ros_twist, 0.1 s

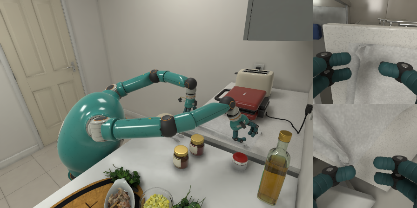R 806 -290 52, 54 -7 -84, 84 8 53, 22, tips 0 -21 130, 12 19 130, -12 19 130. L 582 -16 38, 0 0 -100, 71 71 0, 34, tips 0 26 129, 12 -25 131, -12 -25 130. Camera 304 -970 614, 6 90 -43, 99 -10 -7

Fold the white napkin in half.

right_twist: {linear: {x: -0.007, y: 0.018, z: 0.102}, angular: {x: 0.10, y: -0.19, z: -0.08}}
right_gripper: {position: 0.023}
right_thumb: {thumb_x: 0.000, thumb_y: 0.000, thumb_z: 0.000}
right_index: {index_x: 0.000, index_y: 0.000, index_z: 0.000}
right_middle: {middle_x: 0.000, middle_y: 0.000, middle_z: 0.000}
left_twist: {linear: {x: 0.032, y: 0.034, z: 0.104}, angular: {x: 0.00, y: 0.00, z: 0.00}}
left_gripper: {position: 0.034}
left_thumb: {thumb_x: 0.000, thumb_y: 0.000, thumb_z: 0.000}
left_index: {index_x: 0.000, index_y: 0.000, index_z: 0.000}
left_middle: {middle_x: 0.000, middle_y: 0.000, middle_z: 0.000}
